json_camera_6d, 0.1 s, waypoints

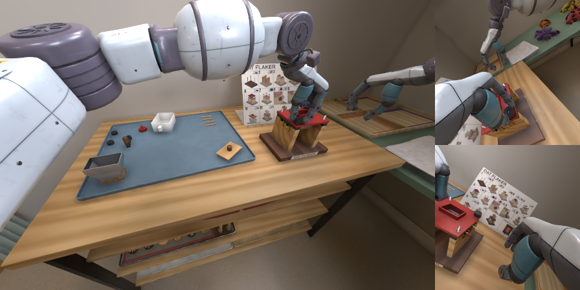R 530 -128 537, -6 71 70, -22 -69 69, 45, tips 22 25 153, 29 90 155, 6 91 154. L 280 -97 492, 0 78 62, -95 19 -24, 2, tips 8 -41 153, 37 -71 156, 9 -56 87. Camera 401, 0 -78 -62
{"right": {"position": [0.530, -0.128, 0.537], "rotation": [-0.975, 0.110, -0.195, -0.216, -0.691, 0.690], "gripper": 0.045, "thumb": [0.022, 0.025, 0.153], "index": [0.029, 0.090, 0.155], "middle": [0.006, 0.091, 0.154]}, "left": {"position": [0.280, -0.097, 0.492], "rotation": [0.307, 0.590, -0.747, -0.952, 0.194, -0.239], "gripper": 0.002, "thumb": [0.008, -0.041, 0.153], "index": [0.037, -0.071, 0.156], "middle": [0.009, -0.056, 0.087]}}

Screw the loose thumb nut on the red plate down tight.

{"right": {"position": [0.530, -0.128, 0.538], "rotation": [-0.975, 0.110, -0.195, -0.216, -0.691, 0.690], "gripper": 0.045, "thumb": [0.022, 0.024, 0.153], "index": [0.029, 0.090, 0.155], "middle": [0.006, 0.091, 0.154]}, "left": {"position": [0.280, -0.096, 0.493], "rotation": [0.307, 0.590, -0.747, -0.952, 0.193, -0.239], "gripper": 0.000, "thumb": [0.004, -0.042, 0.152], "index": [0.041, -0.070, 0.155], "middle": [0.009, -0.056, 0.087]}}
